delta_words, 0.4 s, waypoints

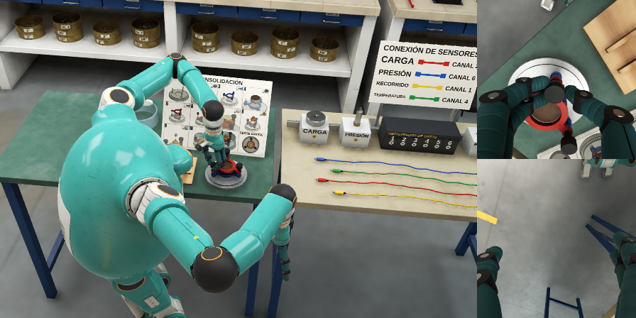R 144 1099 838, 0 100 0, -42 0 91, 126, tips 0 -75 146, 12 74 147, -12 74 147. L -43 1175 1300, 1 100 -3, -70 3 71, 16, tips 0 17 145, 12 -17 146, -12 -16 146. Base. Camera 1260, 3 66 75, 100 -4 0

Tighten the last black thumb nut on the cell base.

R down 1 near 1i500500500m500500500 L down 2 near 2 ccw 39 open 1t500502500i500499500m500498500 B500500500
